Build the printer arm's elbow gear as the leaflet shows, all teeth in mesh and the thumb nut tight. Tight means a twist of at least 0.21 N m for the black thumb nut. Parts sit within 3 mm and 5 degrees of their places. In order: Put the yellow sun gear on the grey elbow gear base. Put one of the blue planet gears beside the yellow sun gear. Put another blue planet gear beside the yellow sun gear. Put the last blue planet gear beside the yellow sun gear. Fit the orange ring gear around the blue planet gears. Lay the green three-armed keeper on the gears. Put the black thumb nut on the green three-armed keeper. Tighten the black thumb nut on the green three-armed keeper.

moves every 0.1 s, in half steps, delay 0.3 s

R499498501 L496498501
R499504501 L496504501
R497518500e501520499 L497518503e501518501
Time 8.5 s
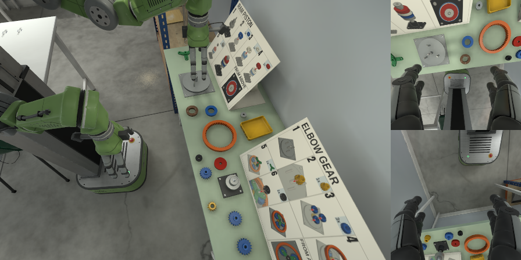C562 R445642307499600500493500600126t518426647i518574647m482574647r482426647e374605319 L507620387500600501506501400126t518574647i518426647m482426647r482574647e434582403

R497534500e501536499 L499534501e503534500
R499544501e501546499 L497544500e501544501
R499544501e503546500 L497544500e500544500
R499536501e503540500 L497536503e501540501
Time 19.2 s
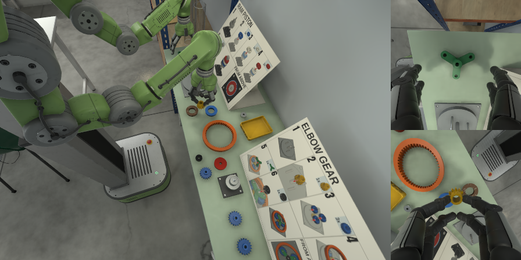C562 R511654373500600499406501535018t518485646i518519647m482509644r482493644e451612332 L491668470500600500597500523126t518574647i518426647m482426647r482574647e428629430

R488510617t500504499i500492497m500501500
R491508612t500503499i500493498m500503501r500497501
R493506593i500494498r500497501
R493504571t500502499i500495498m500504501r500496501
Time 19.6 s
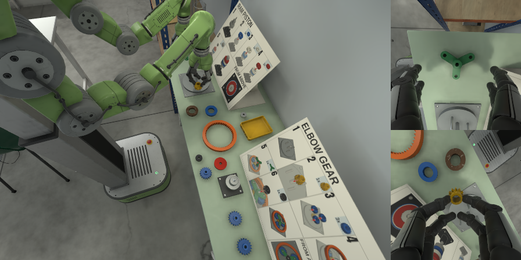C562 R509655397500600498406500534019t518485647i518519647m482510644r482492644e458611347 L491669470500600500597500523126t518574647i518426647m482426647r482574647e428629430

R495500538i500496499
R497498511
Rt500504499i500493498m500499500r500501500
Rm500498499r500502499
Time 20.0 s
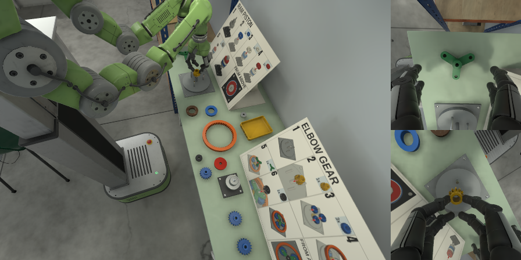C562 R508657420500600498406500534019t518484647i518519647m482512645r482490645e462606361 L491669471500600500597500523126t518574647i518426647m482426647r482574647e428629430

hold
hold
R500500497
R500500494
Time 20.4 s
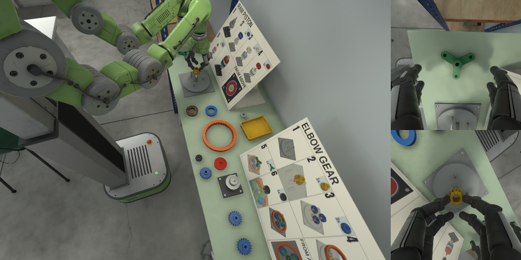C562 R507657423500600500406500534019t518484647i518519647m482513646r482488645e462606362 L491668470500600500597500523126t518574647i518426647m482426647r482574647e428629430

hold
hold
hold
hold
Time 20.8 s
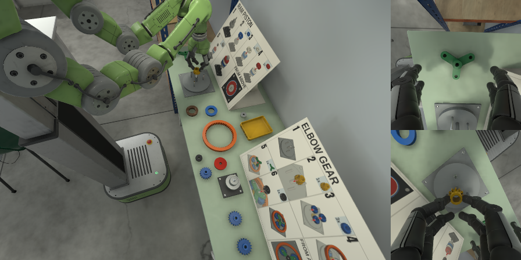C562 R508658423500600500406500534019t518484647i518519647m482512645r482489645e462606362 L491669470500600500597500523126t518574647i518426647m482426647r482574647e428629430

R496506501500496500500
R494514506499492499500
R493520504
R496524501500498500500
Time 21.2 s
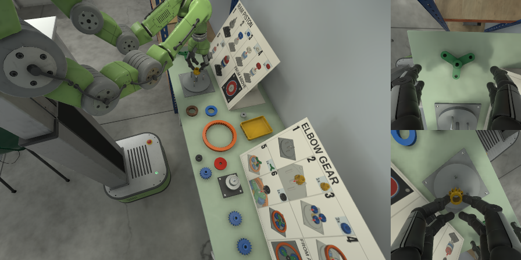C562 R508658423500600500406500534019t518484647i518519647m482512645r482489645e462606362 L491669470500600500597500523126t518574647i518426647m482426647r482574647e428629430

R497516500
hold
hold
R499498496
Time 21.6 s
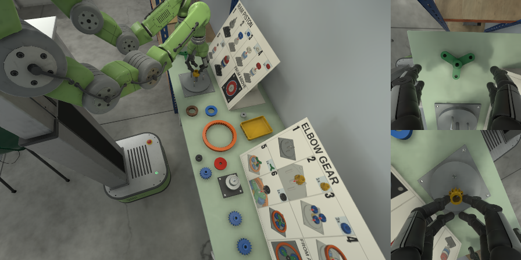C562 R507662424500600499405501530019t518484647i518519647m482512645r482489645e462607362 L491669470500600500597500523126t518574647i518426647m482426647r482574647e428629430

hold
hold
hold
R499496496
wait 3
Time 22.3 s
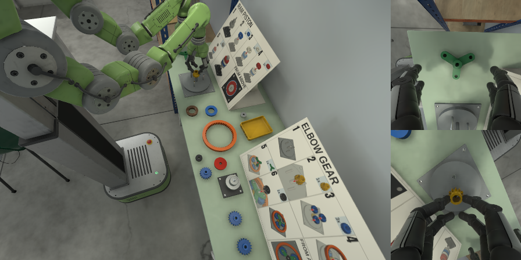C562 R507663424500600499405501530019t518484647i518519647m482512645r482489645e462608362 L491669470500600500597500523126t518574647i518426647m482426647r482574647e428629430

R499506499506496500500
R499516499508494500500
R499520496506496500500
R496522496
R494530497
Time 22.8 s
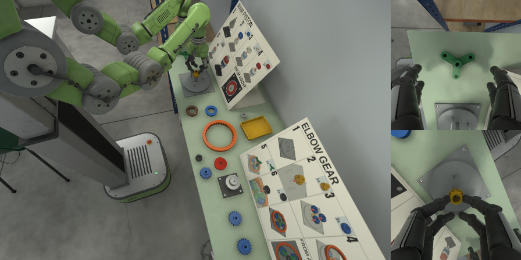C562 R507663424500600501404500529019t518484647i518519647m482512645r482489645e461608362 L491669470500600500597500523126t518574647i518426647m482426647r482574647e428629430

R496534499t500505498
R496522499
hold
hold
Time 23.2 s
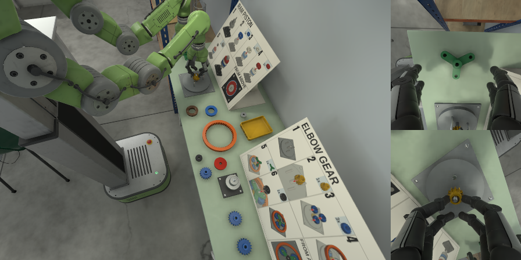C562 R507669424500600503404499527018t518483647i518518647m482512645r482489645e461611360 L491669470500600500597500523126t518574647i518426647m482426647r482574647e428629430

Rt500507497i500494498m500498499r500502499
R496500499500500500500t500506498i500495499
R497498500497500500500t500502500i500498500m500499500r500501500
R497496500494500500500t500499500i500501500m500502501r500498501
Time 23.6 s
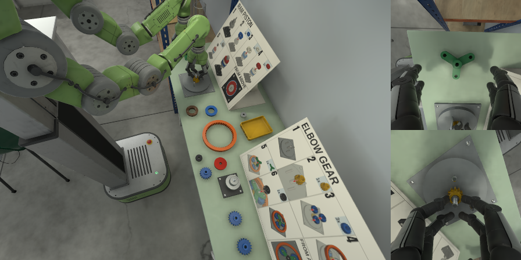C562 R506672424500600503404499527018t519483647i518517646m482512645r482489645e461612360 L491669470500600500597500523126t518574647i518426647m482426647r482574647e428629430

R497496500494500500500t500499500i500502500m500503501r500497501
Rt500498499i500503499m500504500r500496500
R497496497t500498500i500503500m500504500r500496500
R499494496t500495499i500506500m500507500r500492500
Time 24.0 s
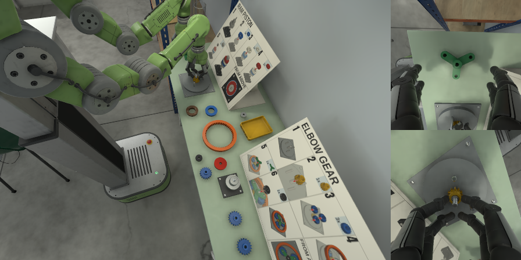C562 R506672424500600501404500527020t519482648i518517647m482511645r482490644e461611361 L491669470500600500597500523126t518574647i518426647m482426647r482574647e428629430

R500492497m500507501r500491501
R500488497i500503500m500507501r500492501
R497474497m500505501r500495501
R497460494m500503501r500497501
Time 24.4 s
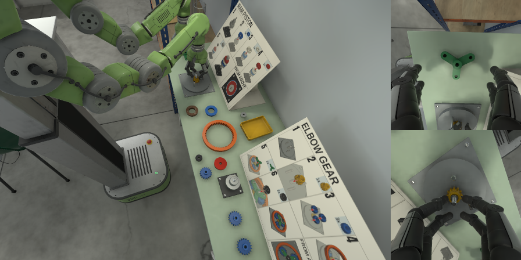C562 R506672424500600499404500527025t519479647i518520646m482515645r482486645e461610362 L491669471500600500597500523126t518574647i518426647m482426647r482574647e428629430

R502448482500498500500r500498501
R510444462500496500500t500501500
R522462431500494500500
R531484406499490501500
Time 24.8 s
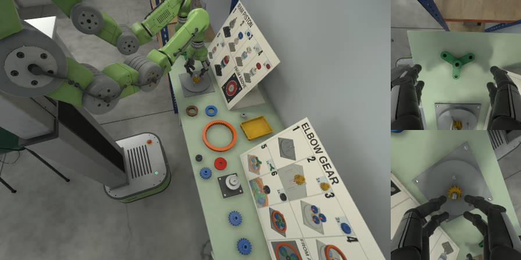C562 R506666424500600500404500527032t519475646i518524646m482523646r482477646e461609362 L491669470500600500597500523126t518574647i518426647m482426647r482574647e428629430

R535500393499488501500
R534506389499488501500
R527508387497488500500
R524508387497488500500
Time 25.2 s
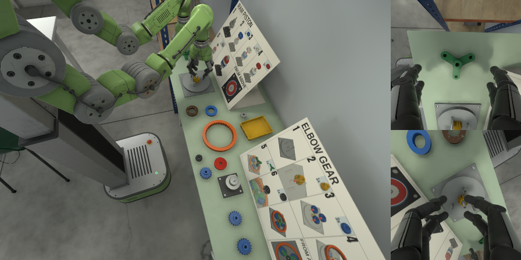C562 R510658413501600500403501524032t519476646i518524646m482524646r482476646e461610353 L491669470500600500597500523126t518574647i518426647m482426647r482574647e428629430

R521510387499488501500e485504445 Le501502501
R517512386497488500500
R512510386497488500500
R504508387500488500500
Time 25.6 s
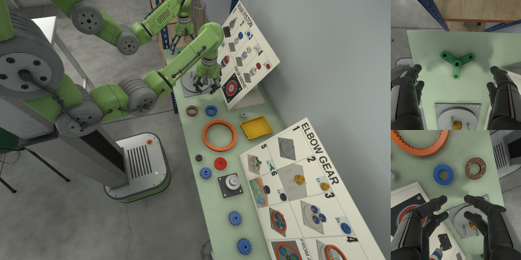C562 R517660386500600500401500513031t519476646i518524646m482524646r482476646e458614340 L491669470500600500597500523126t518574647i518426647m482426647r482574647e428629430

R496510387500488500500
R493510387497488500500
R492512388497488500500
R490514392497490500500
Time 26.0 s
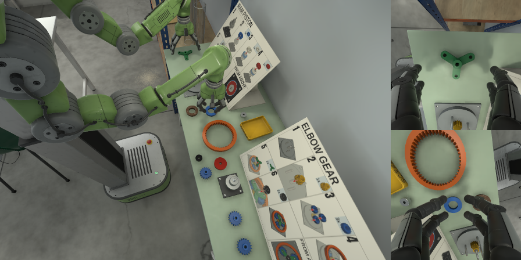C562 R520661365500600500400500505031t519476646i518524646m482524646r482476646e453615328 L491668470500600500597500523126t518574647i518426647m482426647r482574647e429629430

R487510404497490500500
R486506416497492500500
R487506421499492501500
R488506422499492501500
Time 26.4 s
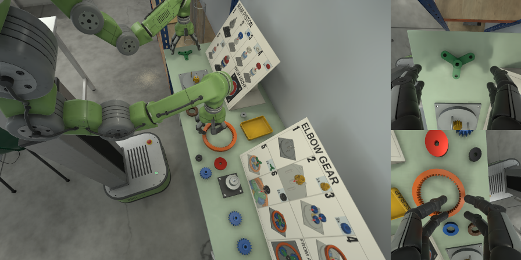C562 R519664338501600500400501496031t519476646i518524646m482524646r482476646e445616320 L491668470500600500597500523126t518574647i518426647m482426647r482574647e429629430

R484506421497492500500
R481504421499492499500
R483504428500494500500
R485504442499496501500
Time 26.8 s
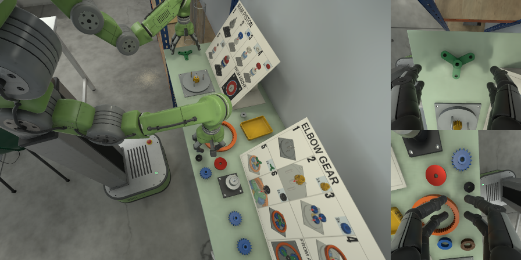C562 R516665320500600500401500489031t519476646i518524646m482524646r482476646e441616316 L491668470500600500597500523126t518574647i518426647m482426647r482574647e429629430

R491502467497496500500
R496500490
R499500499
hold
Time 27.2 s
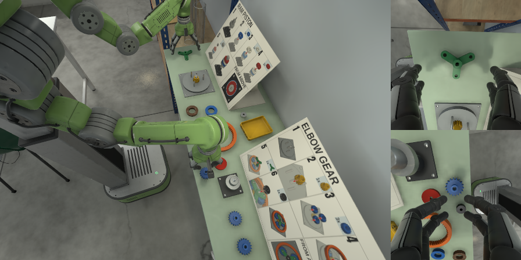C562 R513667305500600500401500485031t519476646i518524646m482524646r482476646e438616315 L491668470500600500597500523126t518574647i518426647m482426647r482574647e429629430

hold
hold
R497500500
hold
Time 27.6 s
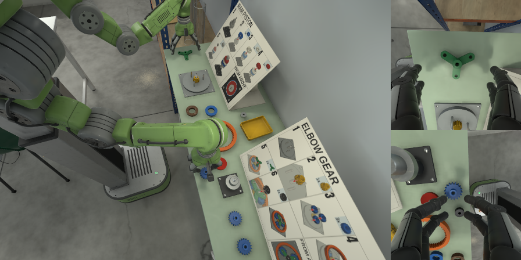C562 R512667303501600499401501484031t519476646i518524646m482524646r482476646e437616314 L491668470500600500597500523126t518574647i518426647m482426647r482574647e429629430

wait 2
R504520501t500501500i500498500m500498500r500502500
R510540502500502500500t500506499i500492498m500492498r500508498
R507540502t500502500i500498500m500498500r500502500
R501530501t500506499i500492498m500492498r500508498
R499516501t500498501i500503501m500503501r500497501
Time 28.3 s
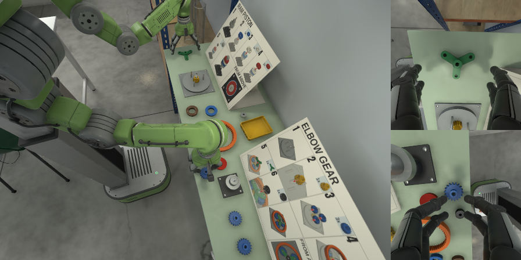C562 R513670304500600499401500484030t519477646i518523646m482523646r482477646e438617314 L491668470500600500597500523126t518574647i518426647m482426647r482574647e429629430

R497504500
hold
hold
R499502499t500504499i500498500m500498500r500502500
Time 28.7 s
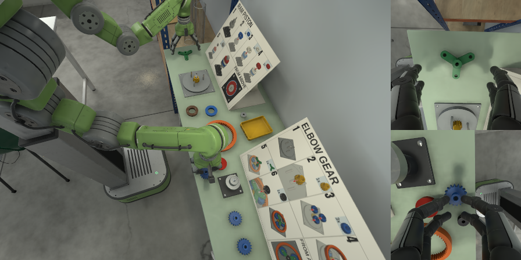C562 R514676304500600499401500484022t519480646i518519646m482519646r482482646e438619314 L491668470500600500597500523126t518574647i518426647m482426647r482574647e429629430

R500504497t500506499i500492500m500492500r500508500
Rt500505500i500490500m500490500r500510500
R500498500t500504500i500495500m500496500r500505500
Rt500504500m500495500r500505500
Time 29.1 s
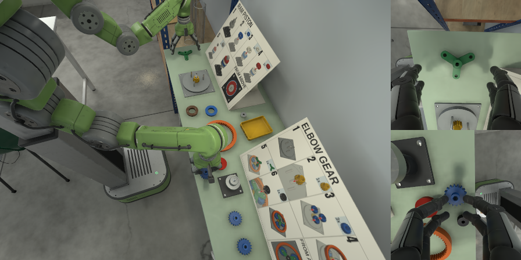C562 R514676304500600499401500484027t519479647i518521646m482521646r482479646e438619314 L491668470500600500597500523126t518574647i518426647m482426647r482574647e429629430

Rt500504498i500495498m500495498r500505498
Rt500509496i500484493m500486494r500514494
Rt500514493i500476488m500480489r500520489
R500496500t500515493i500476488m500482490r500518490
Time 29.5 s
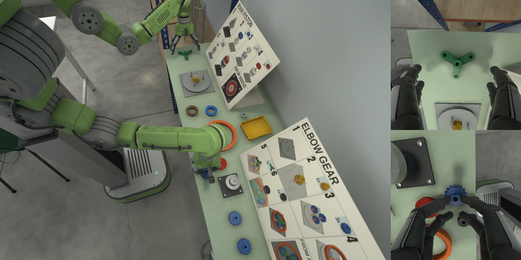C562 R514676304500600499401500484015t519485647i518516647m482513646r482487647e438619314 L491668470500600500597500523126t518574647i518426647m482426647r482574647e429629430

R499488501t500516493i500477489m500484492r500516492
R497466511
R495448527
R494450556
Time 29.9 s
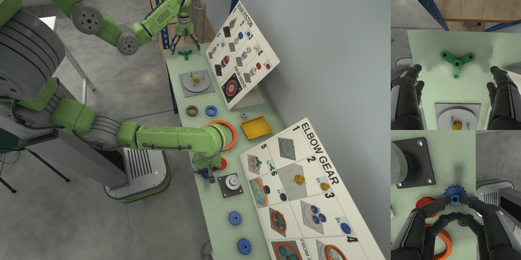C562 R514676304500600499401500484011t519486646i518513645m482506643r482495643e439619314 L491668470500600500597500523126t518574647i518426647m482426647r482574647e429629430

R490464579
R488476582
R488482576
R486486580
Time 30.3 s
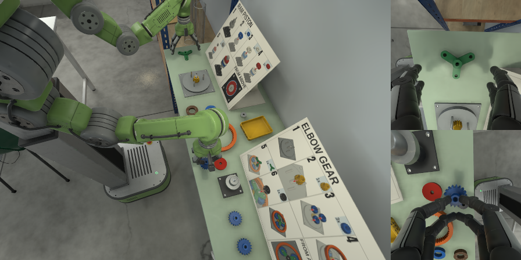C562 R514666313501600499401501484011t518486646i518513645m482506643r482495643e438617315 L491668470500600500597500523126t518574647i518426647m482426647r482574647e429629430

R485490590
R484488599e511492514
R484484604
R486484606
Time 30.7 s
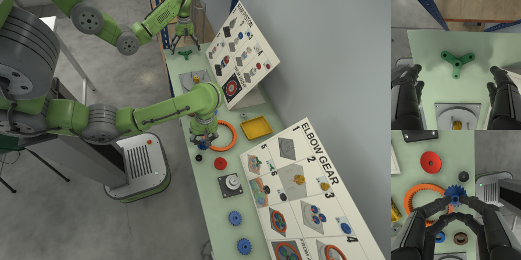C562 R511663331501600499401501484011t518486646i518513645m482506643r482495643e437616317 L491668470500600500597500523126t518574647i518426647m482426647r482574647e429629430

R486486606
R484488607
R483488609
R483486609
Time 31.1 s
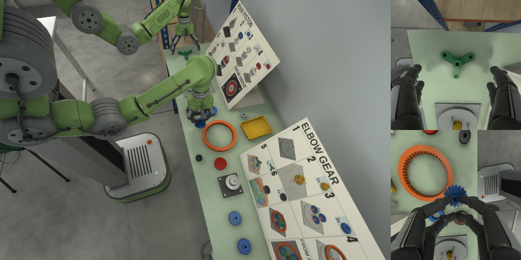C562 R508660355501600498401500484011t518486646i518513645m482506643r482495643e440615322 L491668470500600500597500523126t518574647i518426647m482426647r482574647e428629430

R484484607
R486486603
R486486600
R484486602
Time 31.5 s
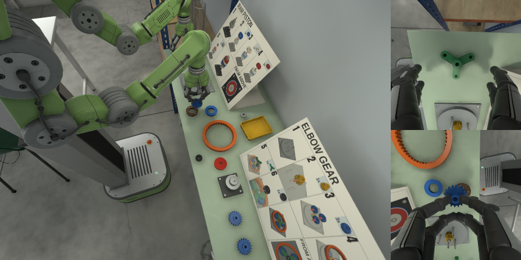C562 R505657379501600498401500484011t518486646i518513645m482506643r482495643e447614331 L491668470500600500597500523126t518574647i518426647m482426647r482574647e428629430

R482486604
R484486604
R489490603
R490500596
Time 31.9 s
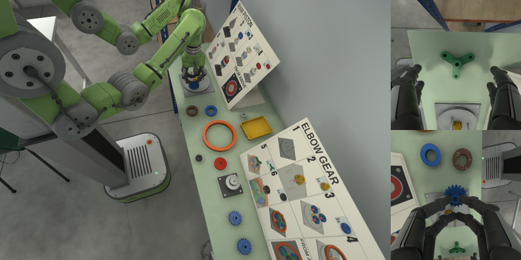C562 R501655402500600498401500484011t518486646i518513645m482506643r482495643e453611344 L491669470500600500597500523126t518574647i518426647m482426647r482574647e428629430

R490512582
R494528556
R497536531
R497524511
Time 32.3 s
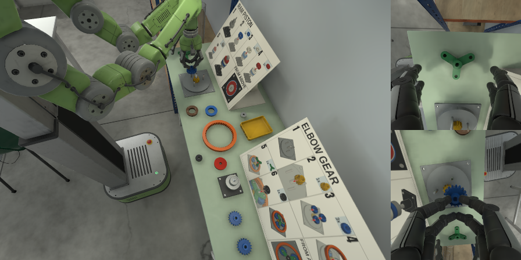C562 R499654422500600498401500484011t518486646i518513645m482506643r482495643e457606360 L491669470500600500597500523126t518574647i518426647m482426647r482574647e428629430

R500508500
hold
hold
R500498497
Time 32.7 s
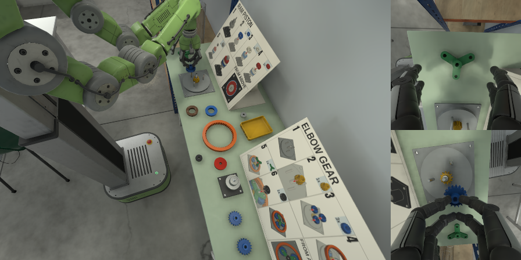C562 R498660431500600499401500484011t518486646i518513645m482506643r482495643e458605366 L491669470500600500597500523126t518574647i518426647m482426647r482574647e428629430

hold
R500498497
R501498496
hold
R499498496
